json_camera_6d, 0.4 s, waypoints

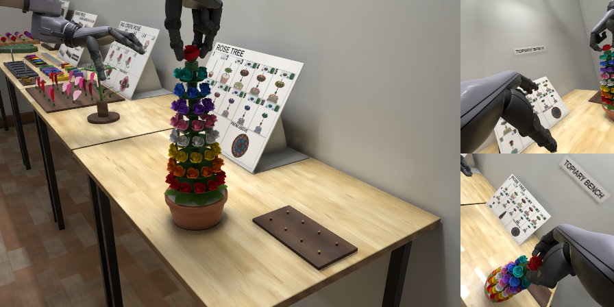R -71 -183 753, -1 92 39, 61 -31 73, 29, tips 15 21 125, 22 65 125, 5 66 126, -12 42 58, -28 39 52. L -284 -234 1090, 59 81 0, -81 58 7, 96, tips 15 12 123, 26 -105 124, 5 -106 125, -16 -106 122, -40 -102 103. Base. Camera 468, 0 -92 -39
{"right": {"position": [-0.071, -0.183, 0.753], "rotation": [-0.794, -0.240, 0.558, 0.607, -0.305, 0.733], "gripper": 0.029, "thumb": [0.015, 0.021, 0.125], "index": [0.022, 0.065, 0.125], "middle": [0.005, 0.066, 0.126], "ring": [-0.012, 0.042, 0.058], "little": [-0.028, 0.039, 0.052]}, "left": {"position": [-0.284, -0.234, 1.090], "rotation": [-0.055, 0.041, -0.998, -0.809, 0.584, 0.068], "gripper": 0.096, "thumb": [0.015, 0.012, 0.123], "index": [0.026, -0.105, 0.124], "middle": [0.005, -0.106, 0.125], "ring": [-0.016, -0.106, 0.122], "little": [-0.040, -0.102, 0.103]}, "base": [0.000, 0.000, 0.000]}

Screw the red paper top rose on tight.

{"right": {"position": [-0.069, -0.183, 0.753], "rotation": [-0.493, -0.336, 0.802, 0.870, -0.189, 0.455], "gripper": 0.015, "thumb": [0.015, 0.028, 0.123], "index": [0.022, 0.063, 0.125], "middle": [0.005, 0.063, 0.124], "ring": [-0.012, 0.042, 0.058], "little": [-0.027, 0.039, 0.054]}, "left": {"position": [-0.284, -0.234, 1.090], "rotation": [-0.054, 0.042, -0.998, -0.808, 0.585, 0.068], "gripper": 0.096, "thumb": [0.015, 0.012, 0.123], "index": [0.026, -0.105, 0.124], "middle": [0.005, -0.106, 0.125], "ring": [-0.016, -0.106, 0.122], "little": [-0.040, -0.102, 0.103]}, "base": [0.000, 0.000, 0.000]}
